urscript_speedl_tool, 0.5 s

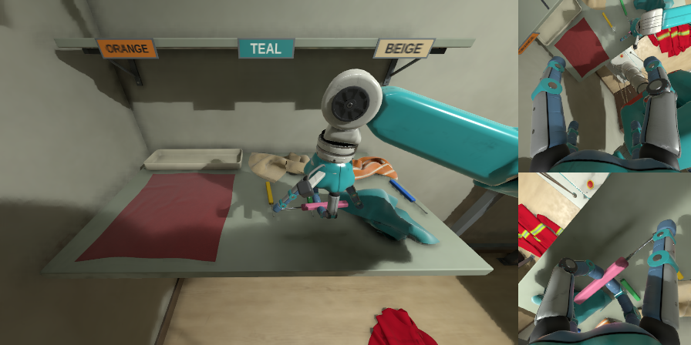R 123 266 252, 0 100 0, -5 0 100, 9, tips 0 -11 111, 87 0 116, 0 11 111, -86 0 117. L -92 -245 242, 0 100 0, 98 0 17, 126, tips 0 73 123, 73 0 123, 0 -73 123, -73 0 123. Base. Head -10 35. Camera 1116, 0 57 82, 100 0 0

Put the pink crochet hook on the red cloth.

speedl(in_tool([0.002, 0.003, 0.001, 0.00, 0.00, 0.00]), a=5) # right
rq_move(255) # right
set_thumb([0.000, 0.000, 0.000]) # right
set_index([0.000, 0.000, 0.000]) # right
set_middle([0.000, 0.000, 0.000]) # right
set_ring([0.000, 0.000, 0.000]) # right
speedl(in_tool([0.004, -0.001, 0.002, 0.00, 0.00, 0.00]), a=5) # left
rq_move(0) # left
set_thumb([0.000, 0.000, 0.000]) # left
set_index([0.000, 0.000, 0.000]) # left
set_middle([0.000, 0.000, 0.000]) # left
set_ring([0.000, 0.000, 0.000]) # left
set_base([0.230, 0.002, 0.325])
set_head([0.00, 0.00])
